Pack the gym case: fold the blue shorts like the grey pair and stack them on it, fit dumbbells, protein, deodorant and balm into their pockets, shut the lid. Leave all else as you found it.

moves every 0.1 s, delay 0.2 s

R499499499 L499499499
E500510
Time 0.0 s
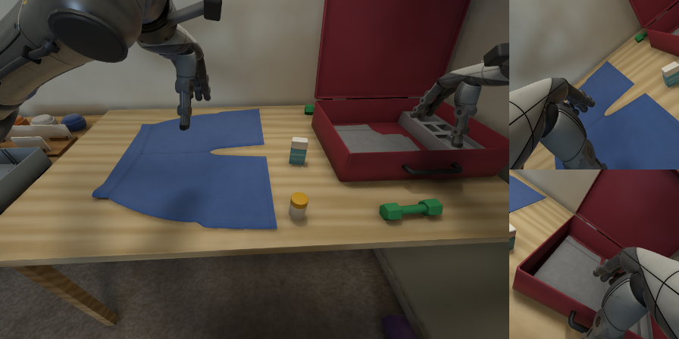C541 R595555352500600501501499600104t509490633i525612635m507613635r489613631e648543265 L470541344500600500499500400104t509510633i525388635m506387635r489387631e390532318 E501541

E499534
E497563
E496581
E497577
E498552
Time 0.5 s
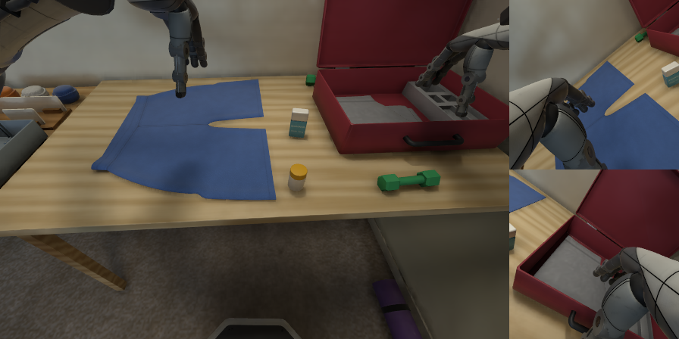C550 R594551355500600500500500600104t509490633i525612635m507613635r489613631e647539269 L469538346500600500499500400104t509510633i525388635m506387635r489387631e390528320 E501550

hold
hold
hold
hold
hold
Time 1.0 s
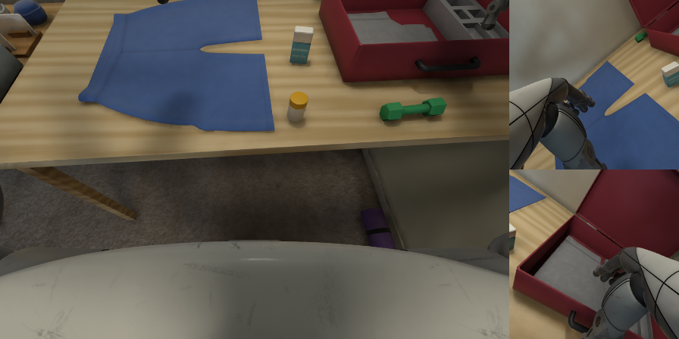C563 R593547360500600500499500600104t509490633i525612635m507613635r489613631e647535274 L468533350500600500500500400104t509510633i525388635m506387635r489387631e389524323 E500563

hold
B500501500
B501508502
B502522505
B503536508
B504548510
B505555512
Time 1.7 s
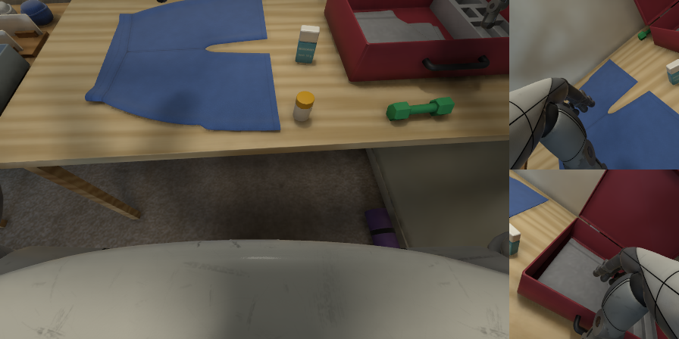C563 R592548360499600500499500600104t509490633i525612635m507613635r489613631e647535274 L467533350499600500500500400104t509510633i525388635m507387635r489387631e389524323 E500563

B506557513
B505554512
B504546510
B503534508
B502519505
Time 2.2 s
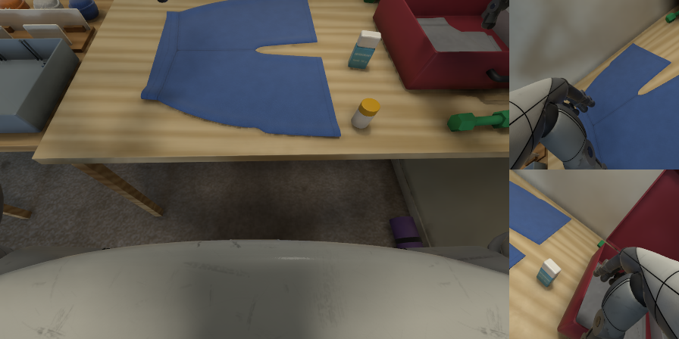C563 R593547360500600500499500600104t509490633i525612635m507613635r489613631e650535273 L468534350500600499500499400104t509510633i525388635m506387635r489387631e392524323 E500563

hold
hold
hold
hold
hold
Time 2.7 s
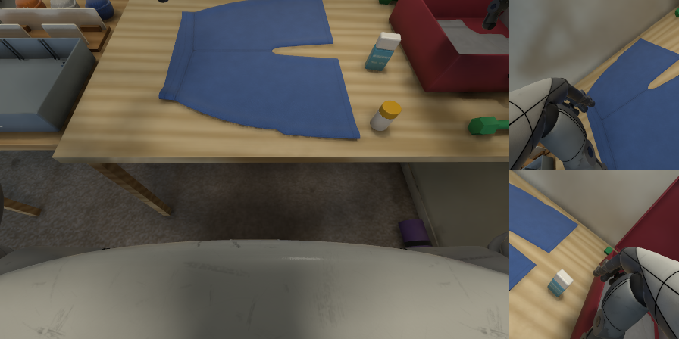C563 R593547360500600500500500600104t509490633i525612635m507613635r489613631e647535274 L468533350500600500500500400104t509510633i525388635m506387635r489387631e388524323 E500563

hold
hold
hold
hold
hold
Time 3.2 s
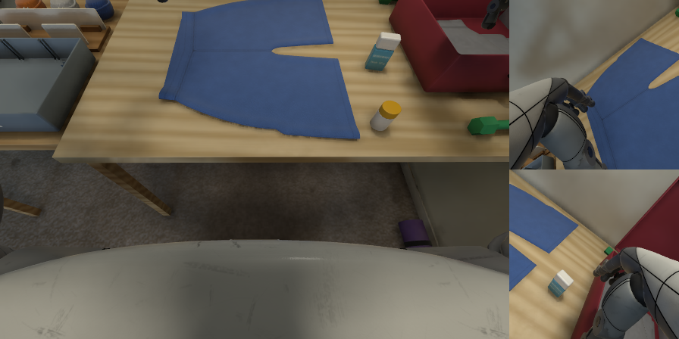C563 R592547360500600500499500600104t509490633i525612635m507613635r489613631e647535274 L468533350500600500500500400104t509510633i525388635m506387635r489387631e389524323 E500563

Re500499501 L499500499e499500500
R499500499e500496500 Le498499500
Re501495499 Le498498500
Re501495499 Le498499501
Re501494499 L498500499e497498500
Re501492498 Le497496500
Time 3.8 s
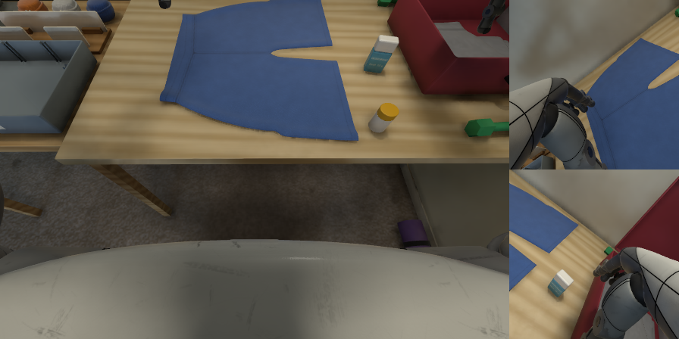C563 R592550360500600500499500600104t509490633i525612635m507613635r489613631e647536273 L468536350500600500500500400104t509510633i525388635m506387635r489387631e388525323 E500563

Re501491498 Le496495499
Re501490497 Le497495500
Re501491498 Le497496500
Re501490498 Le497494499
Re501490498 Le497495499
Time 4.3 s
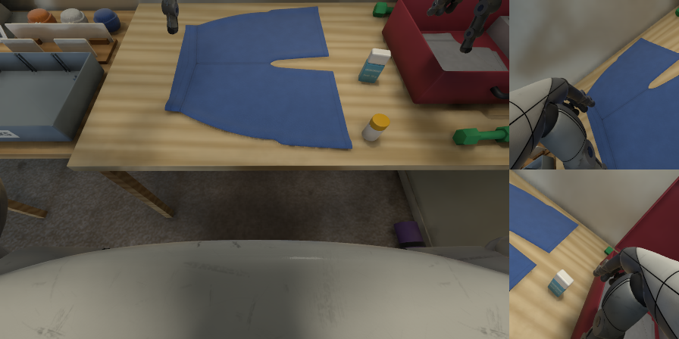C563 R592559360500600500499500600104t509490633i525612635m507613635r489613631e648540271 L468545350500600500500500400104t509510633i525388635m506387635r489387631e387532323 E500563

Re501490498 Le497495499
Re500491498 Le497495499
Re500492499 Le498495498
Re500491499 Le497494497
Re500490499 Le498494497
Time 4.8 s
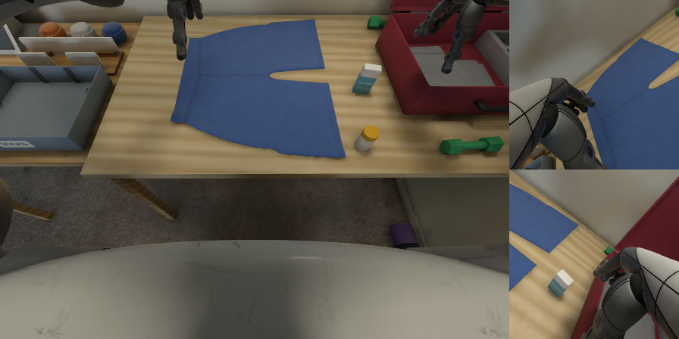C563 R592570360500600500499500600104t509490633i525612635m507613635r489613631e649545269 L468556350500600499500499400104t509510633i525388635m506387635r489387631e385539322 E500563

Re500491499 Le498495497
Re499492499 Le498495497
Re499493499 Le498495497
Re499494500 Le498495497
Re499495500 Le499496498
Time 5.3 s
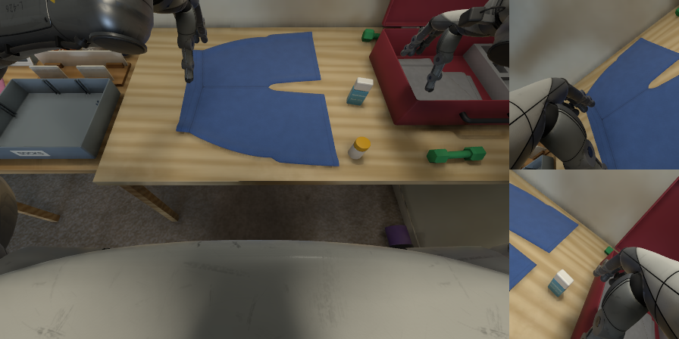C563 R592582360500600500499500600104t509490633i525612635m507613635r489613631e649551267 L468568350500600500500500400104t509510633i525388635m506387635r489387631e384548321 E500563

R499498499e499496501 L499499499e499497498
Re499497501 Le499496498
Re499498501 L499498499e499497498
Re499499501 Le499498498
hold
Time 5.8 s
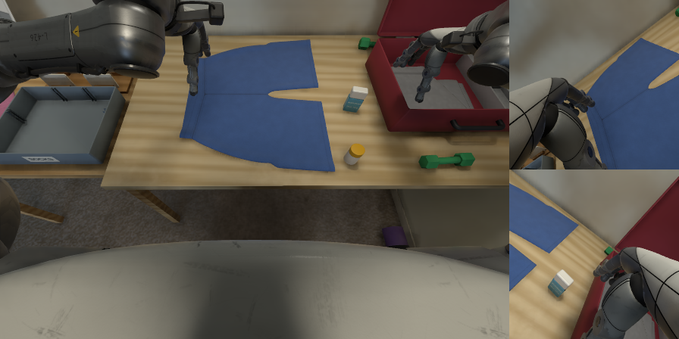C563 R592590360500600500499500600104t509490633i525612635m507613635r489613631e649555266 L468576350500600500500500400104t509510633i525388635m506387635r489387631e383553319 E500563

hold
hold
hold
hold
E500488
E500468
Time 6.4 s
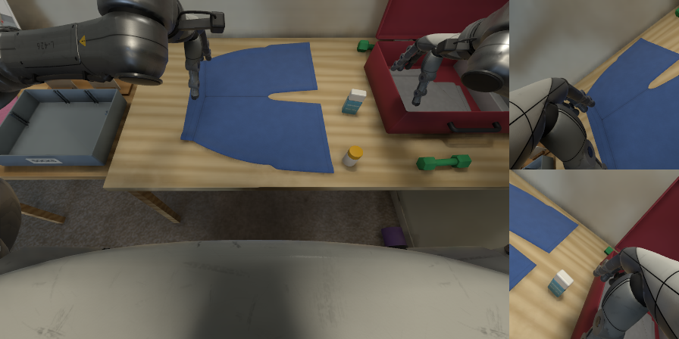C563 R592592360500600500499500600104t509490633i525612635m507613635r489613631e649557266 L468578350500600500500500400104t509510633i525388635m506387635r489387631e383554319 E500563

E500450
E500450
hold
hold
hold
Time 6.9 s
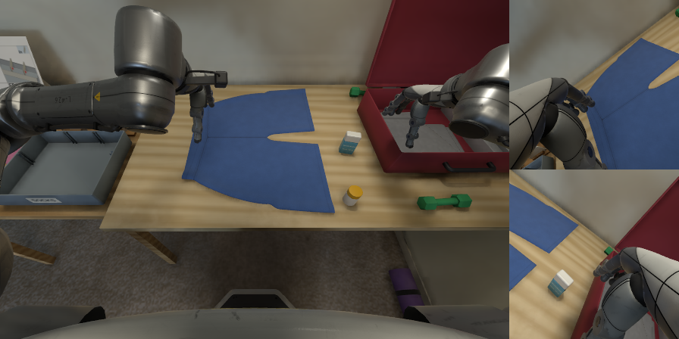C553 R592595356500600500499500600104t509490633i525612635m507613635r489613631e649560262 L468581347500600500500500400104t509510633i525388635m506387635r489387631e383558316 E500552

hold
hold
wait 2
R496499498t500503501i500498501m500497500r500497500 L498500499t500497501i500503501m500503500r500503500e498497499
R493499497t501506501i500494501m500494500r500494500 L497502500t501494501i500506501m500506500r500506500e495493497
R487500497t501509500i500491500m500491500r500491500 L496505501t501491500i500509500m500509500r500509500e493493496
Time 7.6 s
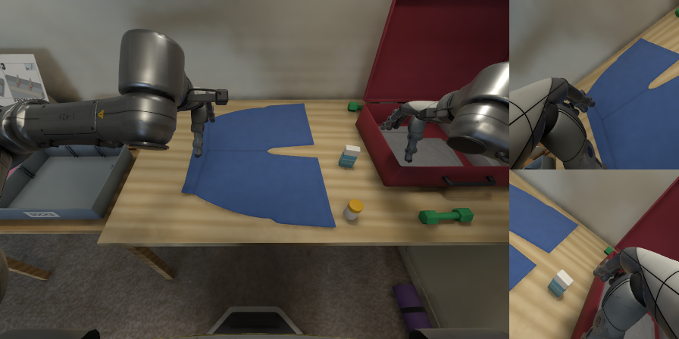C551 R592596356500600500499500600104t509490633i525612635m507613635r489613631e649561262 L468582346500600500500500400104t509510633i525388635m506387635r489387631e383558315 E500550

R481501496t502510500i500492499m500489500r500490500 L494507502t502490500i500510500m500511500r500510500
R475503496t502509499m500489500r500489500 L491510504t502491499i500509499m500511500r500511500e492502493
R471504494t501504500i500495499m500495500r500495500 L490513505t500497500i500505500m500505500r500506500
R466507492t501505500i500495500m500495500r500495500 L488517506t500488500i500507500m500503500r500506500
R463509490t501504500i500494500m500496500r500496500 L487520507t500498500i500501500m500501500r500501500
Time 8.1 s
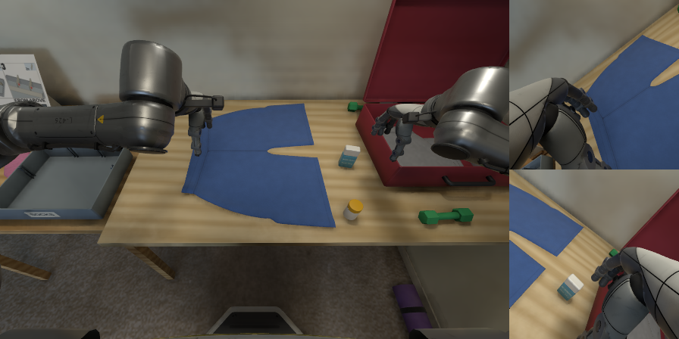C551 R583597354500600501499499600080t511504634i525601635m506598635r489599631e647565266 L465586348500600499500499400078t511496634i525402635m506402635r489401631e379556313 E500550

R463511489t501511501i500495501m500497500 L488521507r500503500
R464513489t500501500i500499500r500499500 L488522506t501484499i500510500m500507500
R467515489t500499500i500499500m500499500r500499500 L489523505t500499500i500501500m500501500
R471515489 L490524504t500496500i500502500m500502500
R474515488t500499500 L491524504t499508500i500496500
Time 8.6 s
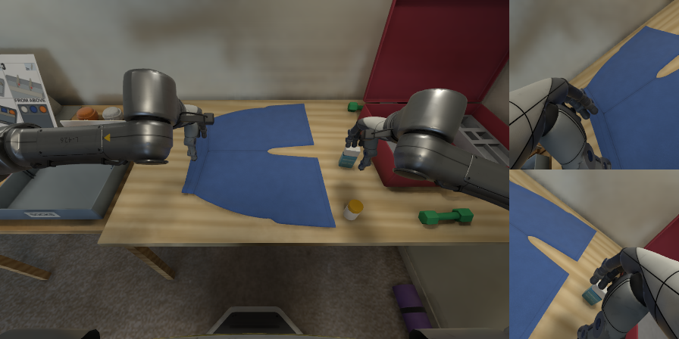C551 R565604349500600501500499600068t512511634i525594636m506594635r489595631e640576277 L459598352500600499500499400062t513486634i525409636m506406635r489405631e374563307 E500550

R476516489 L492525503t499505500e496520489
R480517488e477539502 L493526502
R484518487e469555493 L494526501
R487520486e469554487 L496526499
R488522486e475541486 L498526499
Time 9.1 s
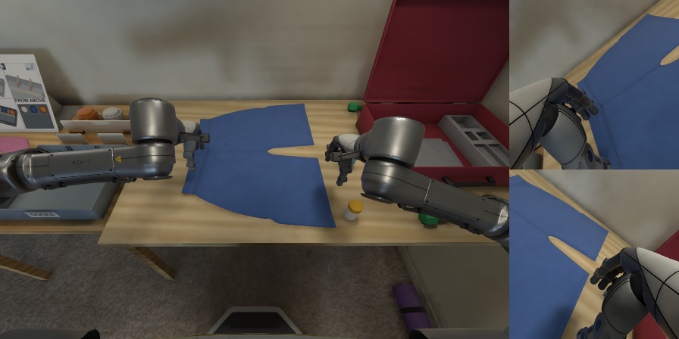C551 R552613343500600501499499600069t512508634i525594635m506594635r489594631e630591282 L455612354500600499500499400069t512491634i525407636m506406635r489405631e371572301 E500550

R489524485 L497527498
R490525485 L497527498
R491527486 L497528499
R493527486 L497528499
R495526487 L497526499
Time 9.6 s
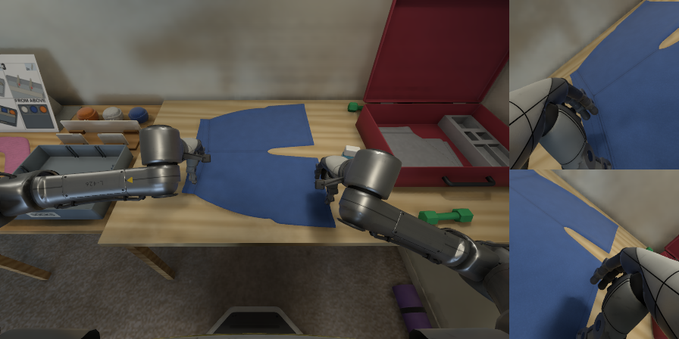C551 R546626336500600501499499600069t512508634i525594635m506594635r489594631e619610275 L454627354500600499500499400069t512492634i525407636m506406635r489405631e370580296 E500550

R496523489 L498522498
R497519490 L499517499
R498516492 L499513499e500504497
R499511494 L499509499
R499506496 L499505499
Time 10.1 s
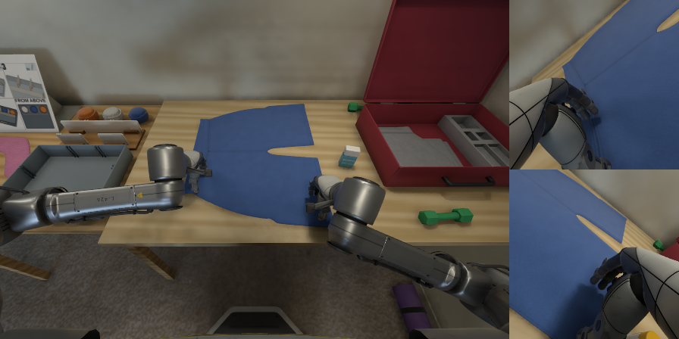C551 R544638331500600500499500600069t512508634i525594635m506594635r489594631e618617266 L452639354500600499500499400069t512492634i525407636m506406635r489405631e371587292 E500550

hold
R500500499
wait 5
R500498498 L500498498
hold
hold
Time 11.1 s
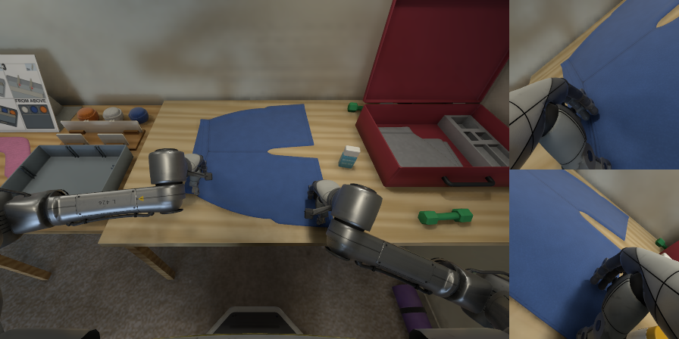C551 R544641330500600500499500600069t512508634i525594635m506594635r489594631e618618263 L452641354500600500500500400069t512492634i525407636m506406635r489405631e371588291 E500550

hold
R500501500 L500501500
R500503500501500500500 L500503500501500500500
R500504499 L501505499
R501505499501500500500 L501505499501500500500
R501506500501499500500 L501505500502500500500
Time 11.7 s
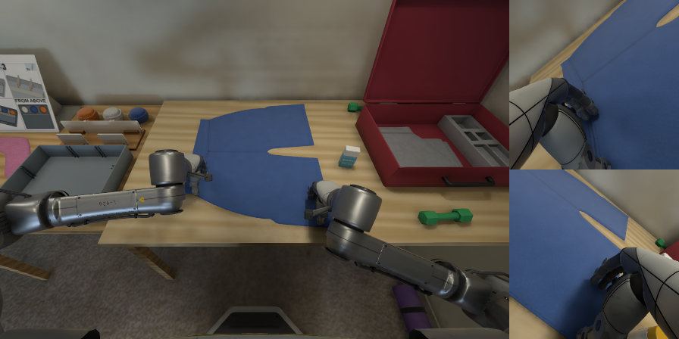C551 R544642330500600501499499600069t512508634i525594635m506594635r489594631e618618262 L452642354500600500500500400069t512492634i525407636m506406635r489405631e371588291 E500550

R501505500 L501505500
R500504500501500500500 L501505500
R500504500
Rm500501500 L500504499
R500503499 L500503499t500499500
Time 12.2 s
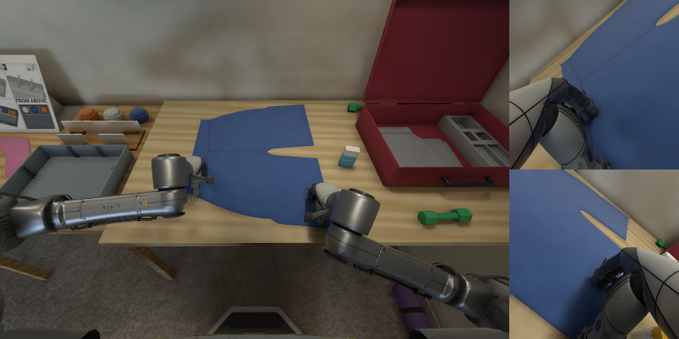C550 R544644330500600503499497600069t512508634i525593635m506593635r489594631e618618261 L453644355500600502500502400069t512492634i525407636m506407635r489405631e372591291 E500550

R500502499
L500502499
Ri501501500 Lm501499501
Rt500501500
Rm500502501 Li500499500m501498501
Ri500501500 Li500499499
Lt500498500
hold
Rt500501500 Li500500501
